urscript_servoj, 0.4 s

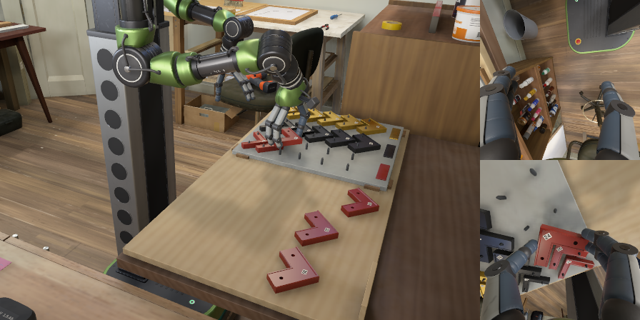R joints -7 -7 114 33 -84 125, 437 -114 967, 0 0 -100, -42 -91 0, 69, tips 0 -43 146, 12 41 147, -12 46 147. L joints -11 -51 133 1 -106 -3, 136 203 917, 26 -10 -96, -94 22 -27, 126, tips 0 75 145, 12 -74 147, -12 -74 147. Torso joints 762. Base. Camera 713 -1052 1420, -35 81 -48, 91 41 3
servoj([-0.1285, -0.1208, 1.9868, 0.5781, -1.4711, 2.1870]) # right
rq_move(116) # right
set_thumb([0.000, -0.043, 0.146]) # right
set_index([0.012, 0.041, 0.147]) # right
set_middle([-0.012, 0.046, 0.147]) # right
servoj([-0.1935, -0.8885, 2.3141, 0.0128, -1.8499, -0.0521]) # left
rq_move(0) # left
set_thumb([0.000, 0.075, 0.145]) # left
set_index([0.012, -0.074, 0.147]) # left
set_middle([-0.012, -0.074, 0.147]) # left
set_torso([0.762])
set_base([0.000, 0.000, 0.0000])

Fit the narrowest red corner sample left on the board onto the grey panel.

servoj([-0.1432, -0.1265, 1.9819, 0.5784, -1.4525, 2.1944]) # right
rq_move(146) # right
set_thumb([0.000, -0.037, 0.145]) # right
set_index([0.012, 0.038, 0.147]) # right
set_middle([-0.012, 0.037, 0.147]) # right
set_base([0.000, 0.000, 0.0001])
